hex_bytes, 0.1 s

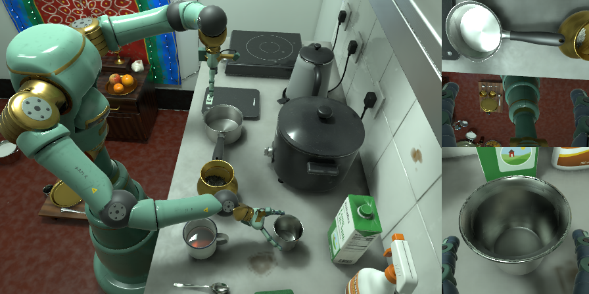R 155 753 372, 85 50 -17, -19 0 -98, 83, tips 0 -50 96, 0 50 97. L -21 512 685, 0 100 0, -10 0 -100, 83, tips 0 50 96, 0 -49 97. Camera 1720, 0 75 66, 100 0 0

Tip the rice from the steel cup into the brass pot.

83C80C717800800800000800800800800800800800800800800800800000800800800800800800
